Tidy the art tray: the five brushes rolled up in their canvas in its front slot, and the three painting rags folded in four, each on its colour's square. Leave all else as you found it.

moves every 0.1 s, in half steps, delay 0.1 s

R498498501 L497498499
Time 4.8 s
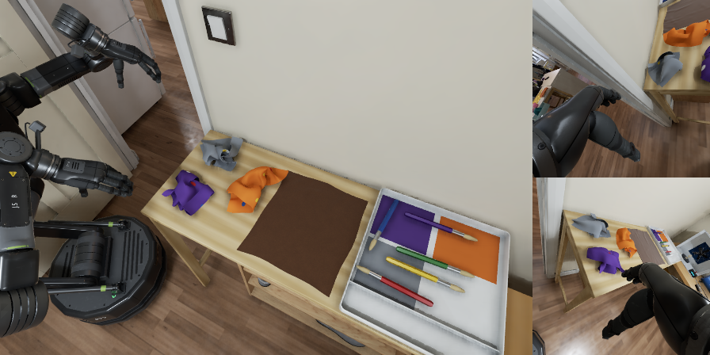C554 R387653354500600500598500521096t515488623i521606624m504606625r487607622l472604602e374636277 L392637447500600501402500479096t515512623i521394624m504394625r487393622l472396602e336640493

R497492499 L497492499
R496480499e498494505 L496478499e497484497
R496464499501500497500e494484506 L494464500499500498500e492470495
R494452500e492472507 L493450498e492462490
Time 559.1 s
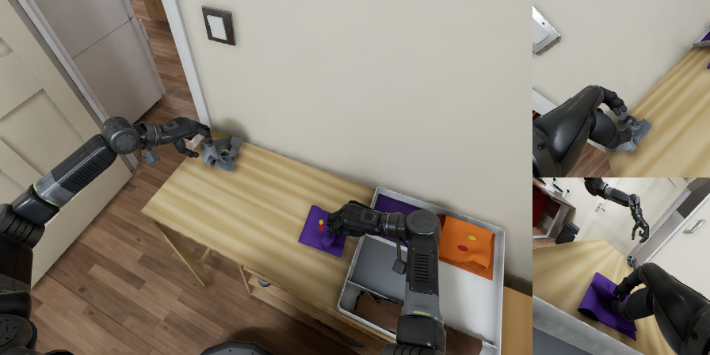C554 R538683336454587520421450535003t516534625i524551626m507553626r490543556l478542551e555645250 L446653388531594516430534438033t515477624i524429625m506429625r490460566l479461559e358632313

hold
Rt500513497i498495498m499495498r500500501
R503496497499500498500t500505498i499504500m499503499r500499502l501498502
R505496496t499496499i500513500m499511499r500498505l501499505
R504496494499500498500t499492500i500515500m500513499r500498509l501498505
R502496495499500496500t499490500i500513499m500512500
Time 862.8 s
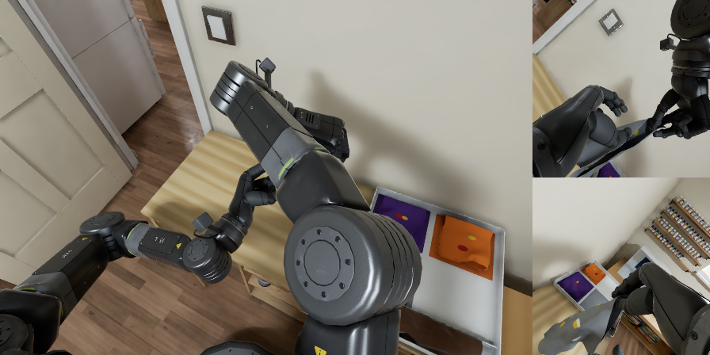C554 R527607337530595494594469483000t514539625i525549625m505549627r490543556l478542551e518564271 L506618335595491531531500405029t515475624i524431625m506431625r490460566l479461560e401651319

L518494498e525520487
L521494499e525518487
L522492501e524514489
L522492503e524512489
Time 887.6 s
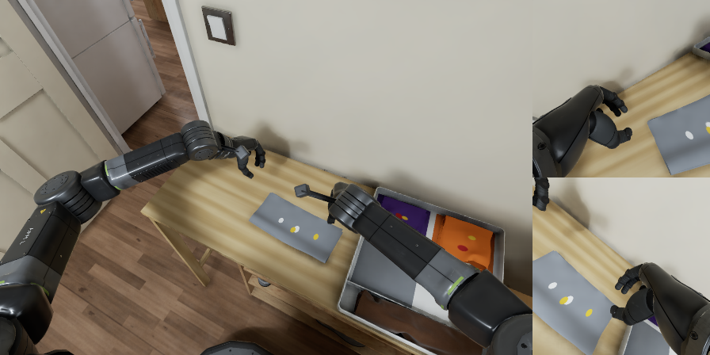C554 R535665340490599499533505594030t515524625i524569625m507569625r490540566l479539560e569592250 L483661375521597490449502414029t515476624i524432626m506431625r490460566l479461560e389626329

R472474499504480488500 L465474504508496497500
R476478498503482490500 L468476505508496497500
R484482497502486493500 L475482503506498498500
R490488497501490496500 L484488502504498499500
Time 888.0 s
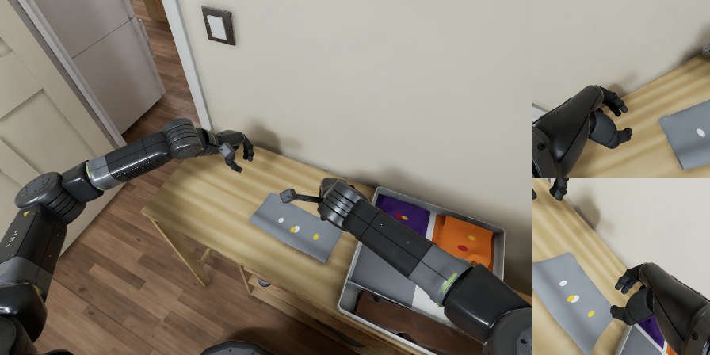C554 R529660340498600500519500598030t515524625i524569625m507569625r490540566l479539560e567589251 L476656376523597496451508413029t515476624i524432626m506431625r490460566l479461560e381624328

R495492498 L491492499
hold
R501498497
hold
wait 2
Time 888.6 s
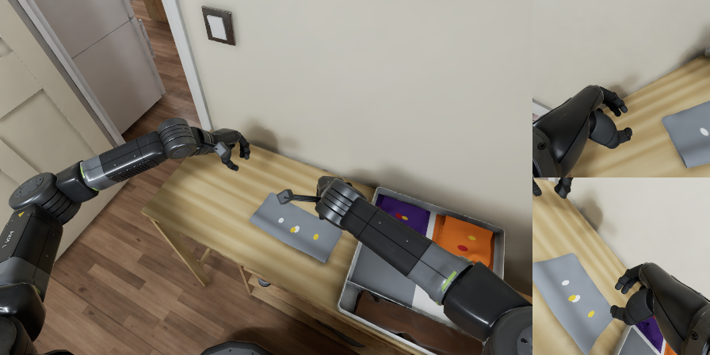C554 R529659340499600500516500599030t515524625i524569625m507569625r490540566l479539560e567588251 L474655377523597497452509413029t515476624i524432626m506431625r490460566l479461560e379624327

R492502501500492500500t500495500i500505500m500505500e494496506 L498498501
R483506506502484499500t500494500i500506500m500506500 L494498502
R476510511502476499500 L491498503
R471514513500472500500 L489498504
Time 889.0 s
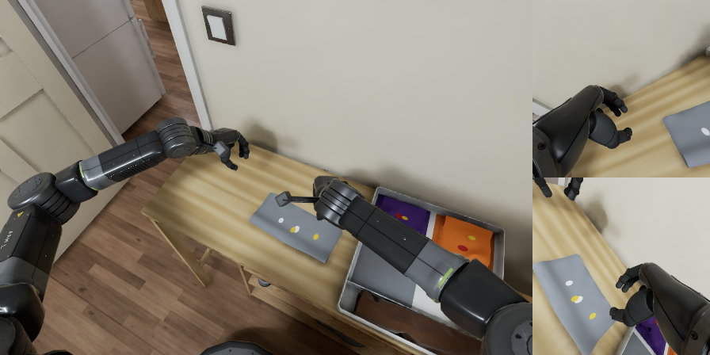C554 R526660341500600501508499600039t515520625i524574625m507574625r490540566l479539560e566588252 L474655377523597497452509413029t515476624i524432626m506431625r490460566l479461560e378624327

R467514514500470500500 L489498504
R467514514500468500500 L491498503
R467514514502468499500 L491498503
R467512514502470499500 L489496504
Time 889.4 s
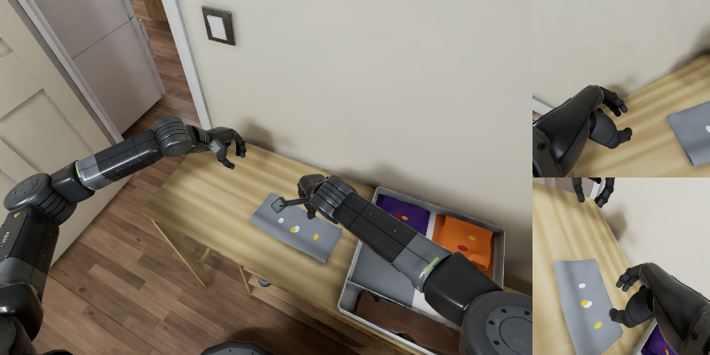C554 R519664345500600500484500599041t515519625i524575625m507575625r490540566l479539560e564591256 L471655379523597497452509413029t515476624i524432626m506431625r490460566l479461560e377623326

R466514512500470500500 L488496502
R466514512500468500500 L490496502
R466514512501468502500 L490496502
R467514514502470499500e477526523 L489496504499500498500
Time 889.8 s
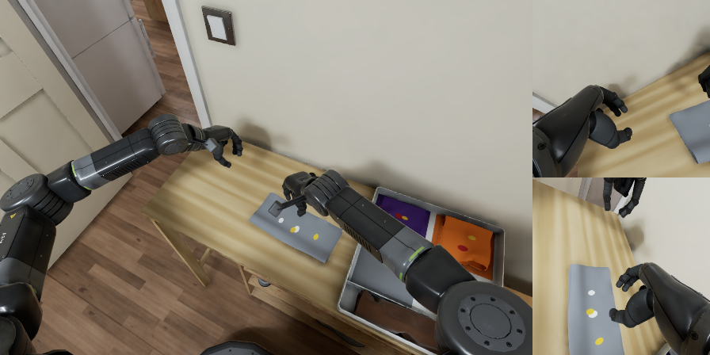C554 R511667348500600500462500592041t515518625i524575625m507575625r490540566l479539560e560597260 L469655380523597497452509413029t515476624i524432626m506431625r490460566l479461560e375623326

R465516515502470499500 L491496503
R463518515499468498500 L491496503
R465522515499468498500 L491498503
R463520515499468498500 L489496504
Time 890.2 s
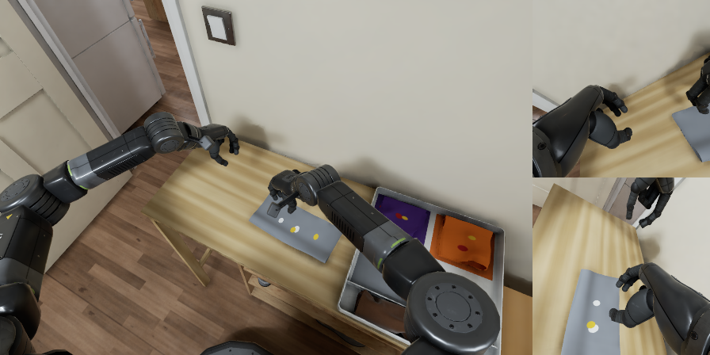C554 R504671352501600500441501581041t515518625i524575625m507575625r490540566l479539560e554604265 L466655381524597497452509413029t515476624i524432626m506431625r490460566l479461560e373623325

R460520514499470498500 L489496504
R459522515499470498500 L491496503
R460524514499468496500 L490496502
R464524511499470496500 L490496502
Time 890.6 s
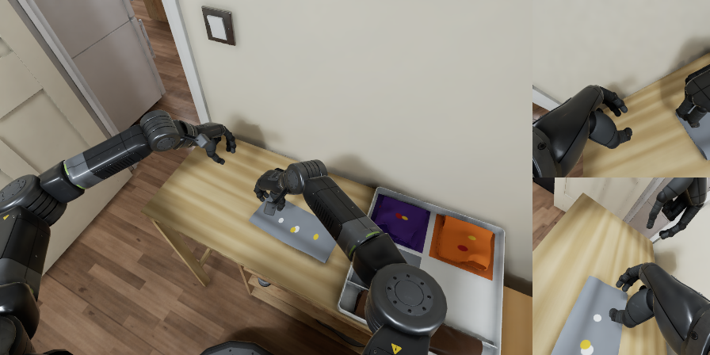C554 R495677356503600499425503566041t515518625i524575625m507575625r490540566l479539560e545612271 L464655383524597497452509413029t515476624i524432626m506431625r490460566l479461560e372622325

R474530505500480500500 L491496503
R489536500500492500500 L492496503
R497532499 L496496501
R499522498 L498496501
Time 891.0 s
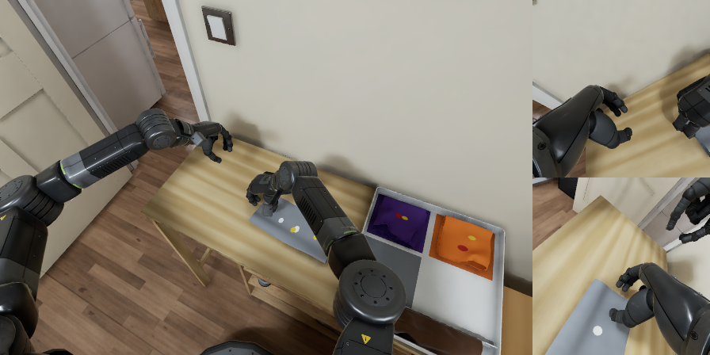C554 R490684357504600498417504555041t515518625i524575625m507575625r490540566l479539560e535619275 L462655384524597497452509413029t515476624i524432626m506431625r490460566l479461560e371622324

R501510497
hold
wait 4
R503496497
hold
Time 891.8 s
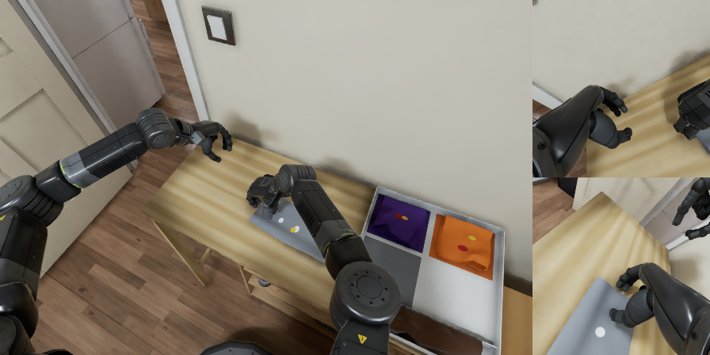C554 R490686357504600498417504556041t515518625i524575625m507575625r490540566l479539560e533621275 L461655384524597497452509413029t515476624i524432626m506431625r490460566l479461560e371622324

hold
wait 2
R501500497
R501502497
hold
